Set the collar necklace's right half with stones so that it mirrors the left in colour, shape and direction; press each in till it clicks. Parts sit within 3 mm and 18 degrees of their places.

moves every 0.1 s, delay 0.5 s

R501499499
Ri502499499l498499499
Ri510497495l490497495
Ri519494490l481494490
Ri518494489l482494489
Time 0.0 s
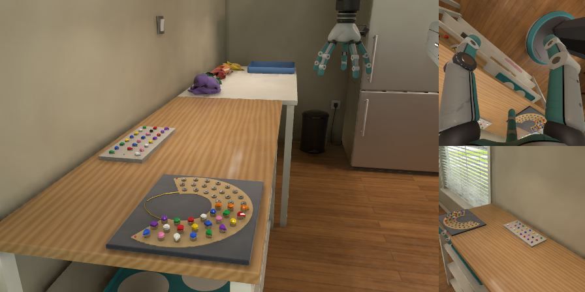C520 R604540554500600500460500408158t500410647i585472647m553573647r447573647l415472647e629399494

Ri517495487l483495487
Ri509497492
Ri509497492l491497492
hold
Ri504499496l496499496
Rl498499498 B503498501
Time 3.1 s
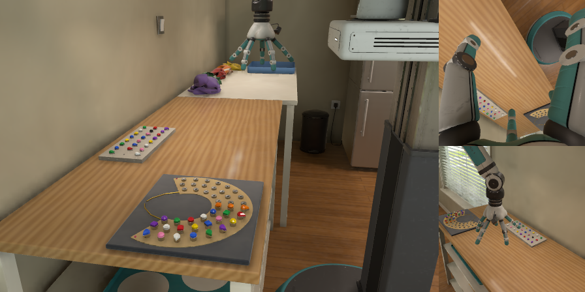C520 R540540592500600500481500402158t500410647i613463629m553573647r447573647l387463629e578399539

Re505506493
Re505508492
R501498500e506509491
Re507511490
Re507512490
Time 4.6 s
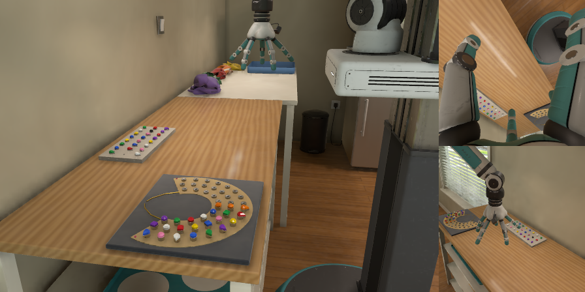C520 R541540592500600500481500402158t500410647i613463629m553573647r447573647l387463629e587414526

Re506518491
Re506518492
R500500499e505518492
Re505517493
R501500500e504514495
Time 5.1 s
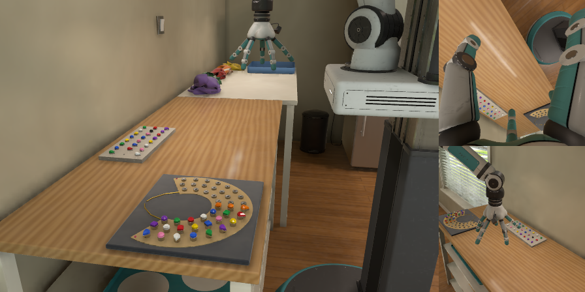C520 R541540592500600500481500402158t500410647i613463629m553573647r447573647l387463629e589421522

Re503511497
Re502509497
hold
Re501505499
R500501500
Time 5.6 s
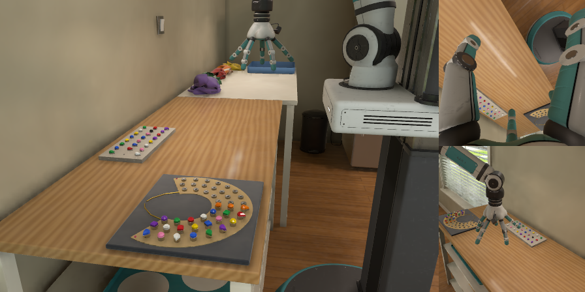C520 R541540592500600500481500402158t500410647i613463629m553573647r447573647l387463629e593432517

hold
hold
hold
R495501497500502500500t500503500m498498500r502498500
R487502494500505500500t500506500m496495500r504495500
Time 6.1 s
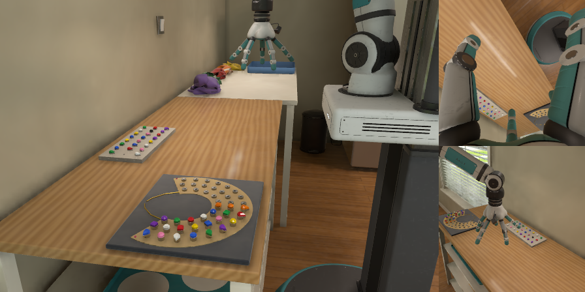C520 R541540592500600500481500402158t500410647i613463629m553573647r447573647l387463629e594435516

R474505490500508500500t500509500m495493500r505493500
R462507486500510500500t500510500m494492500r506492500
R450510482500511500500t500509500m494492500r506492500
R442511478500512501500t500507500m494492500r506492500
R439512476500512501500t500505500m494491500r506491500
R438512476500512501500t500505500m494491500r506491500
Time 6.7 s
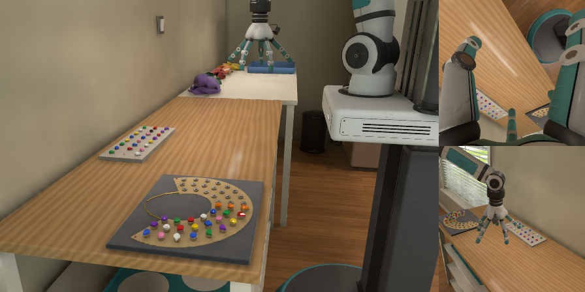C520 R538540591500600500477500403157t500413647i613463629m551570647r449570647l387463629e593435517

R438512477500511501500t500506500m494491500r506491500
R439512477500511501500t500507500m494491500r506491500
R439511477500512501500t500508500m493491500r507491500
R439511477500512501500t500508500m493491500r507491500
R439512477499512501500t500508500m493491500r507491500
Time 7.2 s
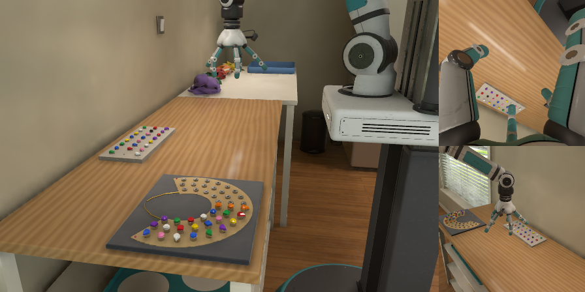C520 R507547580501600500455501411123t500428647i613464629m540555647r460555647l387463629e576441522

R439512477499512501500t500508499m493491497r507491497
R439511477500511501500t500509499m493491493r507491493
R440511478500511501500t500509500m493491490r507491490
R447510480500512501500t500510500m494491489r506491489
R457508484500511501500t500511496m494492492r506492492
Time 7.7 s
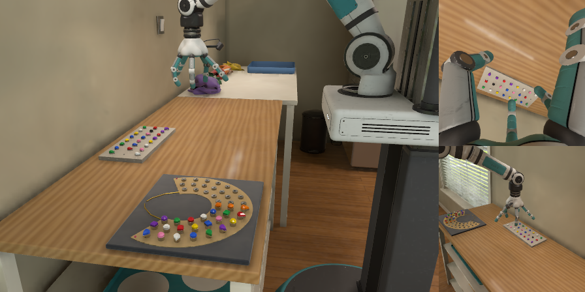C520 R473553567501600500437501423094t500439647i613464629m531542647r469542647l387463629e554453525

R472505490500508502500t500511492m494492496r506492496
R485503495500505502500t500511489m494491499r506491499
R494500498500503502500t500510491m497495500r503495500
R498499499t500510494m497495500r503495500
R500499500t500508498m497496500r503496500
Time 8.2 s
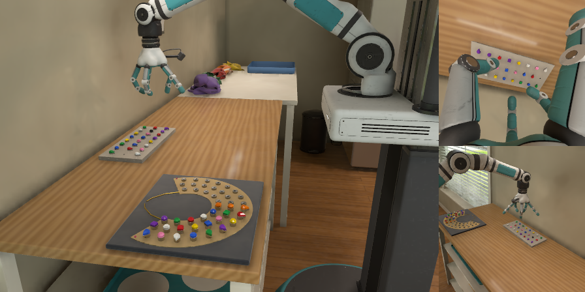C520 R441559555501600500421501438059t500454646i613464629m519527635r481527635l387463629e534475524

R500500501500500501500t500506499
Rt500505500
Rt500506500
Rt500502499i499500501m499498499r501498499l501501501
Rt500504497i496501504m497496497r503496497l503501503
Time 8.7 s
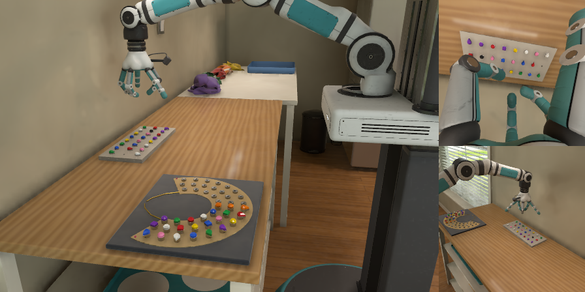C520 R435561553499600500417500444034t500470634i613464629m514518633r486518633l387463629e531479523

Rt500502500i500500501m500501500r500501500l500501500
Rl499500499
hold
Rl497499497
R502498500i502499498
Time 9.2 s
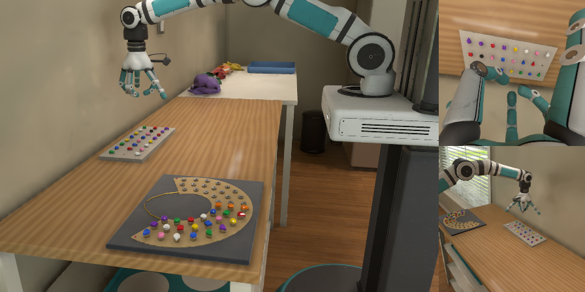C520 R434561553499600500417499444022t500479633i613464629m511515633r489515633l387463629e531479523

R503498500
Rl498499498
hold
Rl499499499
hold
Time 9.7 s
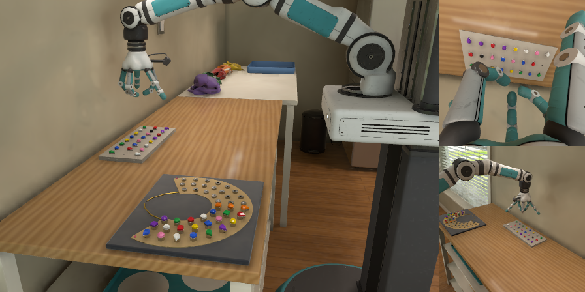C520 R434561553499600500417499444022t500481633i611464631m511516633r489516633l389464631e531479523

Ri499500500 B502500500
B505500500
B507500500
B505500500
Ri501500500
Ri500500501
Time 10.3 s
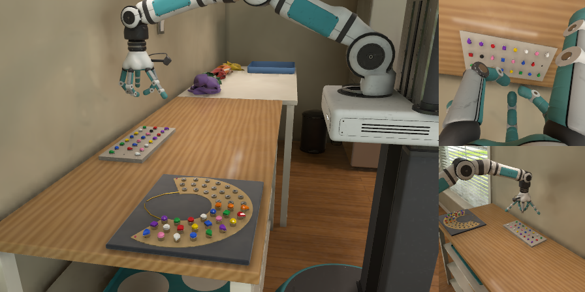C520 R435561553499600500417499444022t500481633i613463629m511516633r489516633l387463629e531478523

Ri500500501
hold
hold
R503503503500503499500i501500499
R505508507499507499500
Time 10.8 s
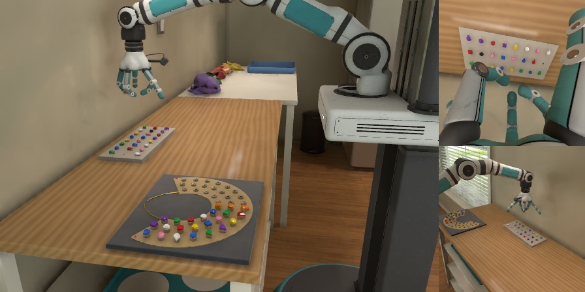C520 R432561554499600500417499444022t500481633i613463628m511516633r489516633l387463629e529478524

R509517514499513499500
R512526520500517500500
R515535526500519500500
R518539530500519500500
R519542531500519500500
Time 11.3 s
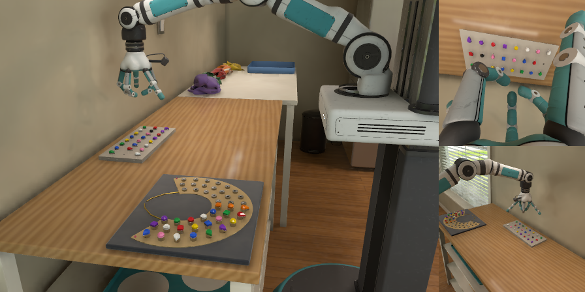C520 R433562555500600500414499448022t500481633i611464631m511516633r489516633l387463629e529479524

R518541531500519500500
R516536527500519500500
R514529522501518500500
R510519515501513501500
R506510508500508501500
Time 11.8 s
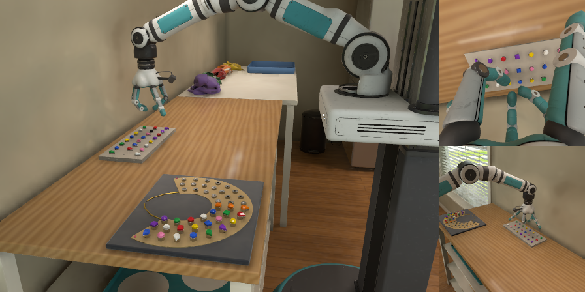C520 R440579567500600499403500477022t500481633i611464631m511516633r489516633l387463629e529482530

R503504503500505500500
R502502501
hold
R501499501
hold
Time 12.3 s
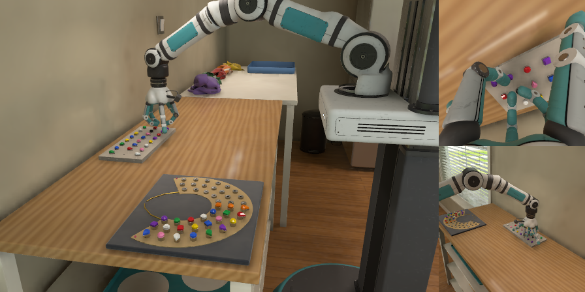C520 R447596579500600499400500508022t500481633i611464631m511516633r489516633l387463629e530488538

R501499500
hold
hold
R501506499
R501512499
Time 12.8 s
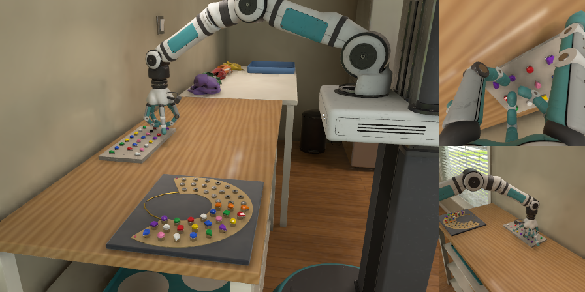C520 R447596580500600500400500510022t500481633i611464631m511516633r489516633l387463629e529489538

R501515500
R501512500
R502507500
hold
R501499500
Rt500502500m499498500r501498500
Rt500505500m497496500r503496500
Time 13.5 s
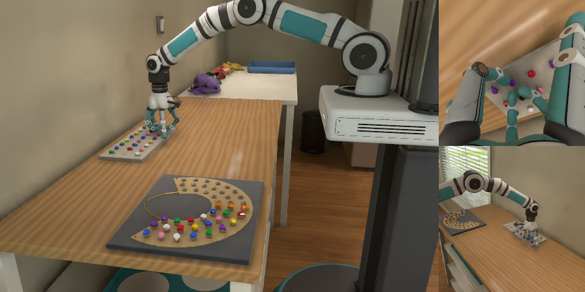C520 R447601579500600500400500510022t500481633i611464631m511516633r489516633l387463629e528492538

Rt500505500m497496500r503496500
Rt500505500m497495500r503496500
Rt500502498i501500499m499498498r501498498l501500500
Rt500507494i499500501m496494495r504494495l503501502
R501499500t500508493i495501504m496494494l506502505
R501497500t500509493i494502505m495492493r505493494l506502505
